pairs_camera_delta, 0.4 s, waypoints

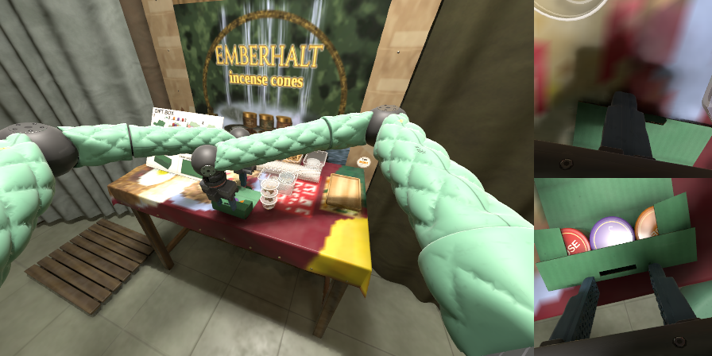R -144 95 666, 9 68 73, 92 23 -33, 50. L -104 24 831, 0 82 58, 92 23 -33, 0. Camera 512, 0 -82 -57

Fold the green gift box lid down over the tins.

R: position x=+1 y=+6 z=+7 rotation rx=-0.2 ry=+0.1 rz=+0.2 grip=-1 | L: position x=-2 y=+9 z=+1 rotation rx=-0.4 ry=-0.1 rz=+0.2
